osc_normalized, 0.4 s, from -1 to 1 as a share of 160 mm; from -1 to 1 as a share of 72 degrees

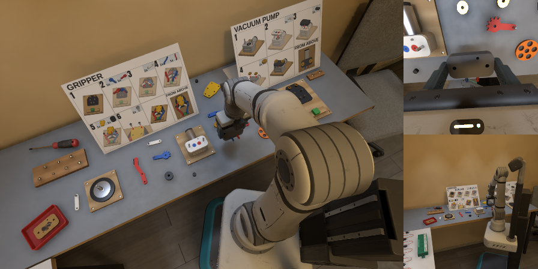R 172 -301 911, 0 0 -100, -84 -55 0, 81. Base. Camera 196 114 1651, 10 -46 -88, -99 -14 -3

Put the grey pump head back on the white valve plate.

[0.478, 0.170, 0.062, 0.000, 0.000, 0.000, -0.31, 0.000, 0.000, 0.000]
